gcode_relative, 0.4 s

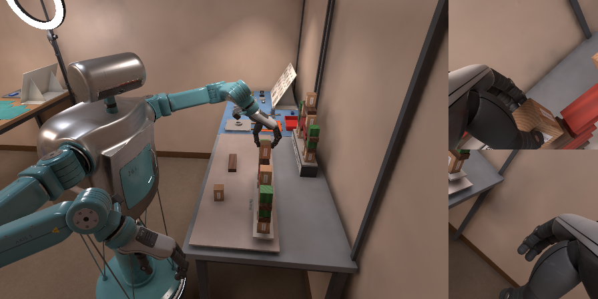R 454 -370 202, 1 0 -100, 98 21 1, 53, tips 15 13 124, 21 81 125, 4 81 125. L 603 179 247, 0 0 -100, -99 -15 0, 35, tips 15 -23 124, 21 -72 125, 4 -73 125. Base. Camera 699 -674 729, -25 82 -51, 96 28 -3

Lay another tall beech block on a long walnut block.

T2 G91 G1 X0.0 Y-0.3 Z-2.8 A0.0 B0.0 C0.0 S20.7
